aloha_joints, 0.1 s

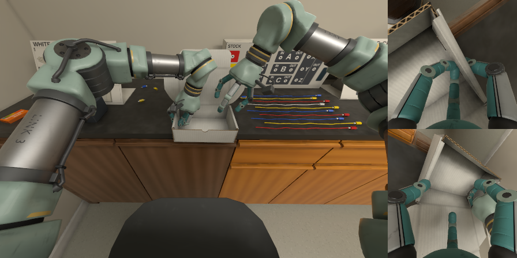R joints 108 37 -83 91 -98 107 116, 503 -114 131, 1 38 -93, 1 93 38, 88, tips 0 -52 147, 45 26 147, -45 26 147. L joints 111 6 -105 81 -118 122 117, 516 55 31, 3 32 -95, 1 95 32, 9, tips 0 25 146, 6 3 144, -3 3 144. Torso joints 294. Base. Head 0 43. Camera 105 0 380, 73 0 -68, 0 -100 0
[1.931, 0.113, -1.837, 1.411, -2.056, 2.130, 2.037, 0.06, 0.000, 0.025, 0.146, 0.006, 0.003, 0.144, -0.003, 0.003, 0.144, 1.878, 0.638, -1.443, 1.593, -1.703, 1.860, 2.029, 0.62, 0.000, -0.052, 0.147, 0.045, 0.026, 0.147, -0.045, 0.026, 0.147, 0.294, 0.000, 0.000, 0.000, 0.000, 0.751]

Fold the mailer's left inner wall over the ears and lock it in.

[1.906, 0.112, -1.841, 1.410, -2.060, 2.112, 2.042, 0.24, 0.000, -0.007, 0.129, -0.029, 0.016, 0.113, 0.031, 0.018, 0.111, 1.876, 0.635, -1.445, 1.585, -1.703, 1.860, 2.023, 0.62, 0.000, -0.052, 0.147, 0.045, 0.026, 0.147, -0.045, 0.026, 0.147, 0.294, 0.000, 0.000, 0.000, 0.000, 0.751]
